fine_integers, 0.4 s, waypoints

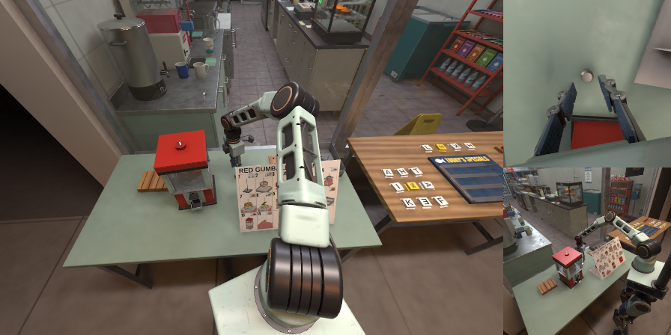R 617 -80 87, -1 0 -100, -99 -13 1, 44. Base. Camera -8 104 823, 60 -26 -75, -40 -92 0
61689,-7974,8653,23612,-20666,-79,4438,0,0,0

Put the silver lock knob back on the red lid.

61621,-8048,2836,23639,-20670,9,4437,6,-17,0
